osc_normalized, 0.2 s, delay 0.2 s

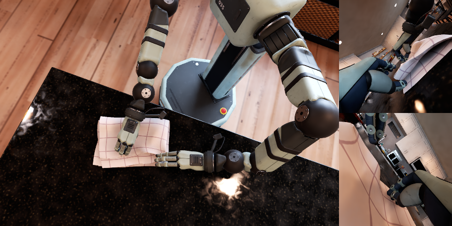R 633 274 936, 44 36 -82, 56 60 57, 0, tips 12 42 101, 18 40 104, 3 40 105, -11 39 102. L 513 357 948, 51 -27 -81, -72 38 -58, 44, tips 18 -32 105, 17 -87 105, 4 -90 106, -11 -90 102. Camera 664 410 1765, -25 -22 -94, -89 44 13

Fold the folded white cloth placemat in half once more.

[0.000, 0.000, 0.000, 0.000, 0.000, 0.000, 0.99, 0.000, 0.000, 0.000, 0.000, 0.000, 0.000, 0.000, 0.000, 0.000, 0.000, 0.000, 0.000, -0.071, 0.021, 0.080, 0.015, 0.031, -0.006, -0.09, 0.000, 0.000, 0.000, 0.000, 0.000, 0.000, 0.000, 0.000, 0.000, 0.000, 0.000, 0.000]
